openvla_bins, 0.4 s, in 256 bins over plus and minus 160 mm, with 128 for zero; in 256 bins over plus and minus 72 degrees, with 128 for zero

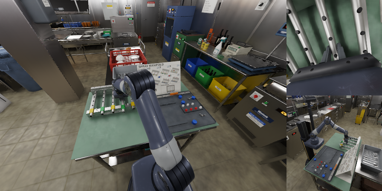R -182 36 840, -6 53 85, 98 -15 16, 21. Base. Camera 656, 0 -72 -69

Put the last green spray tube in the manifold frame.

126 123 133 128 128 128 1 128 128 128
